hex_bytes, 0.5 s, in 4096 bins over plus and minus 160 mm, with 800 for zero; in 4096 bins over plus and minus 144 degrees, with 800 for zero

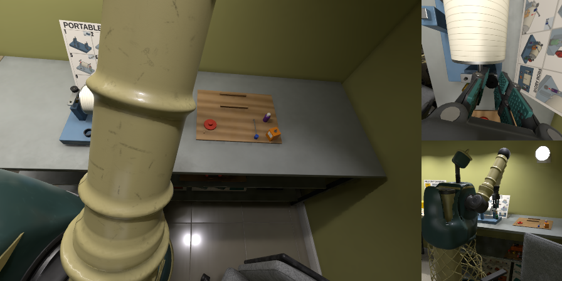R -216 582 544, -1 100 0, 25 0 97, 22. Base. Camera 752, 10 86 50, 99 -11 0

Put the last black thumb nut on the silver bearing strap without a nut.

7F080580B8027FF5F6B5A800800800
